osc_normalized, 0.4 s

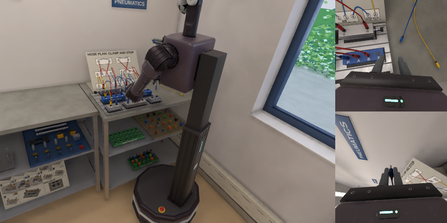R 550 -386 1219, 96 27 3, 9 -22 -97, 13. L 362 -211 969, 48 -32 -82, -55 -83 0, 40. Base. Camera -481 1031 1612, 43 -75 -51, -82 -56 14

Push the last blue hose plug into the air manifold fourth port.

[-0.177, 0.078, 0.075, 0.152, -0.066, 0.030, 0.87, 0.000, 0.000, 0.000, 0.000, 0.000, 0.000, 0.27, 0.000, 0.000, 0.000]
